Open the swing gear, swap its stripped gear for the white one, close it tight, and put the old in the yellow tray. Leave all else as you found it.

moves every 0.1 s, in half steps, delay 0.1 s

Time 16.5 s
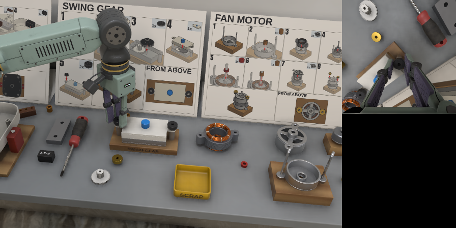C538 R472649438500600500431500573024e389603405

hold
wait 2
R500500500501450502500
R500500500500400500500
R500500500500376500500
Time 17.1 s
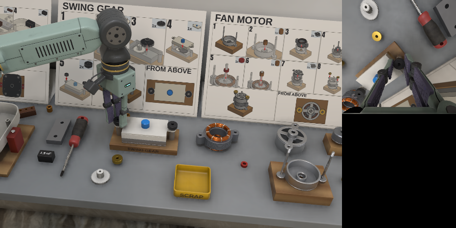C538 R472649438500600500423500564024e389603405

R499500498500374500500
R499500498500376500500
R499500498500378500500
R499500498500378500500
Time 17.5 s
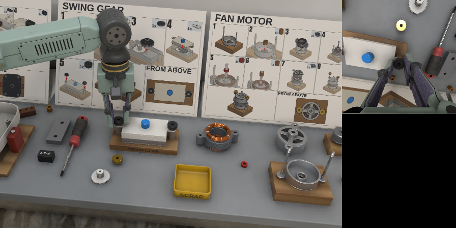C538 R472649439500600500402500479024e389600404

R499500498500378500500
R499500498500374500500
R499500498500378500500
R499500498500378500500
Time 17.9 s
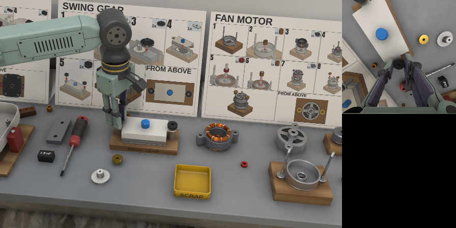C538 R472649439500600500455500410024e389596403

R499500498500376500500
R499500498500376500500
R502500499500374500500
R502500499500378500500
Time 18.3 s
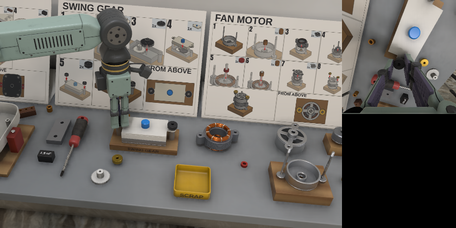C538 R472649439500600500542500409024e389592402

R500500500500378500500e500502500
R500500500500378500500
R500500500500376500500e499496498
R500500500500378500500e498504501
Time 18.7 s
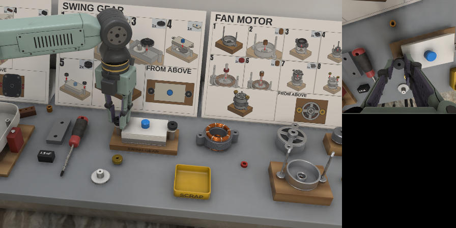C538 R472649438500600500597500477024e390590401

R500500500500378500500
R500500500500376500500e499498498
R500500500500378500500e498504501
R500500500500376500500
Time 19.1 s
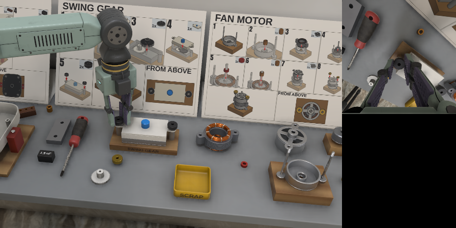C538 R472649438500600500579500561024e390589401

R500500500500386500515
R500500500500424500510
hold
hold
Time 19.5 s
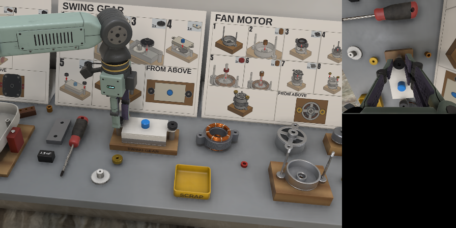C538 R472649438500600500515500599030e390587400

R500500500500500500500
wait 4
R500500500500550500500
R500500500500600500500
R500500500500622500500
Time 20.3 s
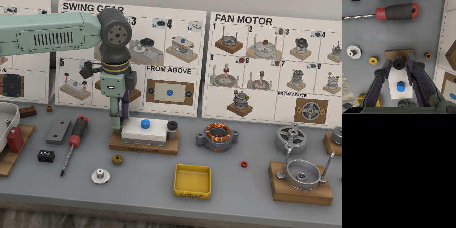C538 R472649438500600500526500597034e390588401

R500500500500624500500
R500500500500624500500
R500500500500624500500
R500500500500622500500
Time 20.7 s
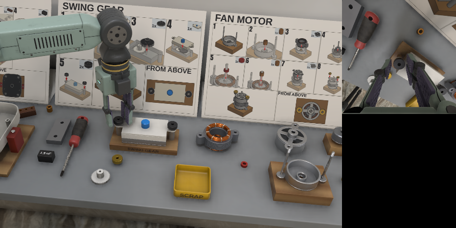C538 R472649438500600500591500541034e389593402

R502500499500624500500
R500502500500624500500e500526507
R500500500500624500500
R500500500500624500500
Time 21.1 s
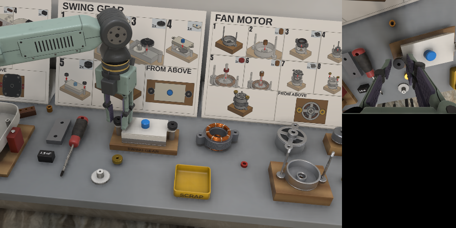C538 R472649438500600500589500455034e389597403

R500500500500624500500
R500502500500624500500
R500500500500624500500
R500500500500622500500
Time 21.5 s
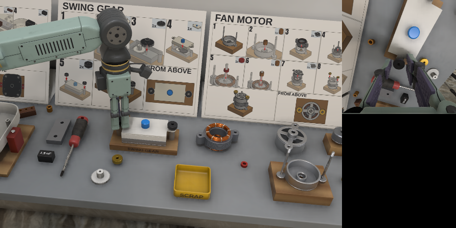C538 R472649438500600500520500402034e389601404

R500500500500620500500
R500500500500624500500
R500500500500624500500
R500500500500624500500
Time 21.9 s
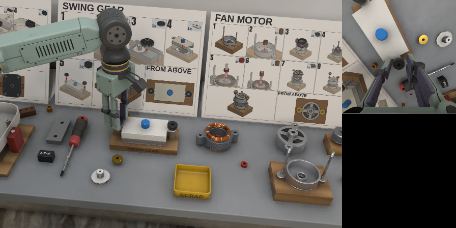C538 R472649438500600500436500423034e389603405

R500500500500624500500
R500500500500622500500
R500500500500622500500e499490498
R500500500500624500500
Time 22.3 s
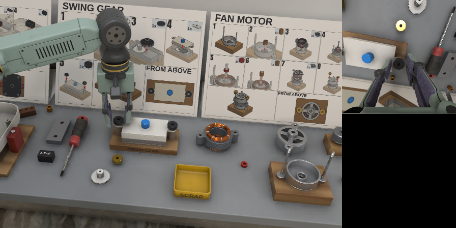C538 R472649438500600500400500501034e389605405

R500500500500616500481
R500502500500574500500
R500500500500524500500
R500498500500458500500
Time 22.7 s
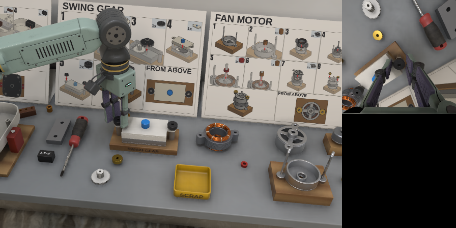C538 R472649438500600500429500570029e389605405

R500498500500406500500
R500498500500380500500
R500498500500376500500
R500498500500376500500
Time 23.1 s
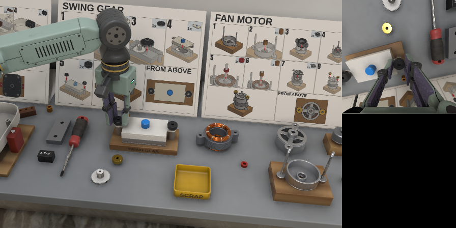C538 R472649438500600500403500524024e389603405

R500498500500376500500
R500498500500376500500
R500498500500374500500
R499498498500378500500
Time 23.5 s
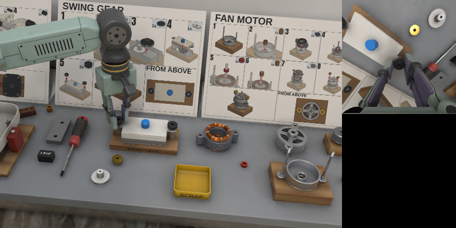C538 R472649438500600500421500438024e389600404

R499498498500380500500
R499498498500378500500
R499498498500374500500
R499498498500376500500
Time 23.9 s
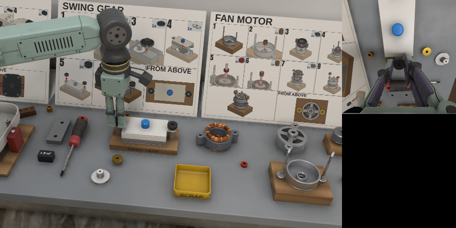C538 R472649439500600500499500400024e389596403

R499498498500376500500
R499498498500378500500
R499498498500378500500
R499498498500376500500
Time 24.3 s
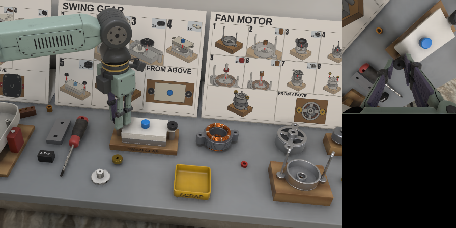C538 R472649439500600500577500436024e389592402

R499498498500376500500e499498498
R500498500500374500500
R502498499500374500500e501494497
R500498500500376500500e498504501
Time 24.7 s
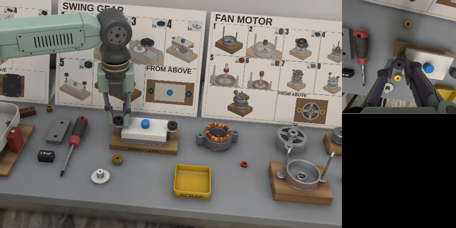C538 R472649438500600500598500520024e390589401

R500498500500376500500
R500498500500376500500e500490496
R500498500500382500514
R500498500500428500510
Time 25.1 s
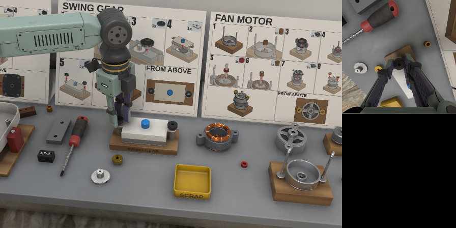C538 R472649438500600500544500590024e390588401

R500498500500470500500
hold
hold
hold
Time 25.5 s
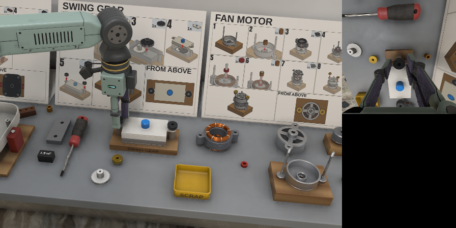C538 R472649438500600500512500599034e390586400

hold
R500500500500550500500
R500500500500600500500
R500502500500620500500
R500502500500622500500
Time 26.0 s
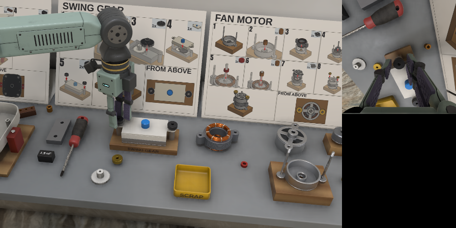C538 R472649438500600500555500584034e390588401

R499500498500624500500
R500500500500624500500
R500500500500626500500
R500500500500622500500
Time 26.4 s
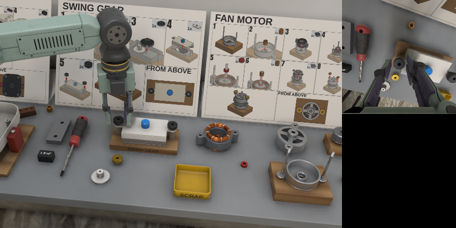C538 R472649438500600500600500509034e389593402

R500500500500622500500
R500500500500620500500
R500500500500622500500
R500502500500624500500
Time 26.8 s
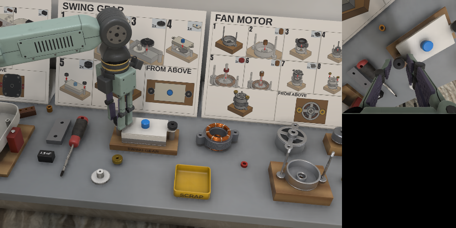C538 R472649438500600500570500429034e389597403

R500500500500626500500
R500500500500624500500
R500500500500624500500
R500500500500624500500
